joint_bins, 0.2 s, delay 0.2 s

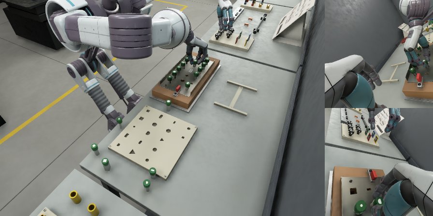R joints 138 15 -107 126 59 -52 70, 496 213 930, 0 0 -100, 56 83 0, 13, tips 22 40 153, 34 74 155, 9 73 154. L joints 147 111 -107 119 -54 53 133, 523 484 1029, 29 -29 -91, -64 65 -41, 50, tips 21 -23 154, 30 -93 154, 6 -93 154. Torso joints 373. Base. Camera 925 -699 1567, -41 57 -71, 82 58 0

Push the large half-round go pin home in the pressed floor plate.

128 128 128 128 128 128 128 32 128 124 129 129 131 129 128 130 129 128 128 128 128 128 128 128 106 128 128 128 128 128 128 128 128 128 128 128 128 128
